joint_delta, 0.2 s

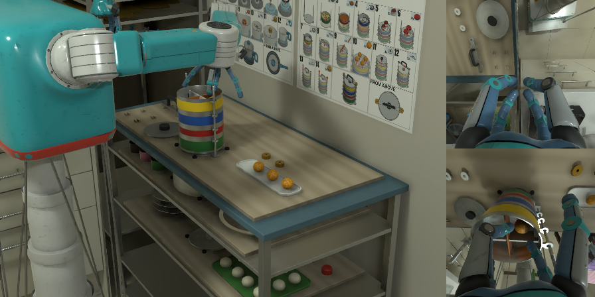R joints 84 19 -67 61 -89 93 17, 507 -27 193, -14 7 -99, -76 -65 6, 33, tips 0 -24 123, 82 0 118, 0 23 123, -82 0 119. L joints 92 87 -77 123 -72 88 -86, 366 327 302, 0 1 -100, -78 -63 0, 17, tips 0 15 123, 16 0 123, 0 -15 123, -15 0 123. Torso joints 509. Base. Camera -493 -1446 750, 54 74 -39, 80 -60 -2

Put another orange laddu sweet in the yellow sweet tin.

R535511516498523534504501t500500499i511500493m500501500r490500493 L500500500500500500500499t500499499i500500501m500500500r500500500 B500500500
